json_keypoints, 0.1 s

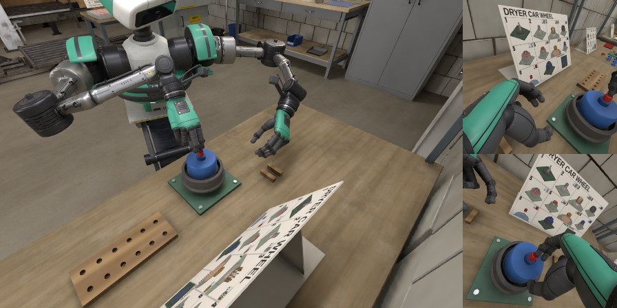R 453 41 1028, 1 0 -100, 100 10 1, 45, tips 15 17 124, 24 77 126, 7 77 125, -10 40 66, -21 39 59. L 509 231 993, -12 -73 -67, -99 17 0, 46, tips 15 -17 124, 24 -77 125, 6 -77 125, -10 -40 66, -22 -39 60. Base. Camera 986 -66 1471, -67 29 -68, 40 92 0
{"right": {"points": [452.0, 40.5, 1147.6, 420.9, 37.6, 1027.3, 485.3, 43.9, 1027.9], "thumb": [14.9, 17.2, 124.5], "index": [23.8, 77.3, 125.5], "middle": [6.6, 76.6, 125.5], "ring": [-9.9, 40.2, 66.0], "little": [-21.3, 38.7, 59.4]}, "left": {"points": [523.4, 318.6, 1074.2, 476.4, 236.6, 993.3, 541.0, 225.7, 993.4], "thumb": [14.8, -16.5, 124.0], "index": [23.9, -77.0, 125.0], "middle": [6.0, -77.2, 125.4], "ring": [-9.7, -40.5, 66.1], "little": [-21.6, -38.6, 59.8]}, "base": [0.0, 0.0, 0.000]}

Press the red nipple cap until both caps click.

{"right": {"points": [453.3, 41.1, 1141.2, 421.4, 37.5, 1021.3, 485.0, 43.9, 1021.2], "thumb": [15.0, 17.7, 124.4], "index": [23.8, 76.7, 125.7], "middle": [6.1, 76.5, 125.4], "ring": [-10.0, 40.2, 66.1], "little": [-20.9, 38.8, 58.9]}, "left": {"points": [524.0, 318.5, 1073.8, 476.9, 236.5, 992.9, 541.7, 225.6, 992.9], "thumb": [14.9, -16.6, 123.8], "ring": [-9.8, -40.5, 66.2], "little": [-21.5, -38.6, 59.8]}, "base": [-0.1, -0.2, 0.000]}
